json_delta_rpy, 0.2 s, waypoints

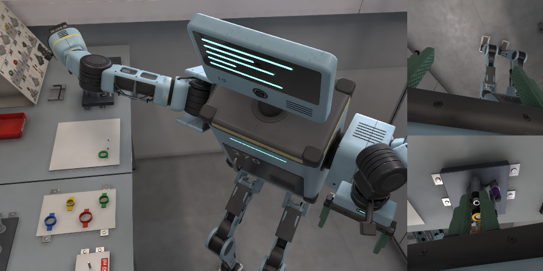R 57 -804 87, -14 15 -98, -68 -73 -2, 14. L 319 292 244, 0 0 -100, 0 -100 0, 110. Base. Camera 909 260 951, -65 -38 -66, -53 85 3

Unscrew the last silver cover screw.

{"right": {"position": {"x": -2.0, "y": -1.0, "z": -0.5}, "rotation": {"roll": -4.7, "pitch": 3.2, "yaw": -26.1}, "grip": 0.10}, "left": {"position": {"x": -0.2, "y": -0.1, "z": 0.1}}, "base": {"forward": 0.0, "left": 0.3, "turn_left": 0.0}}
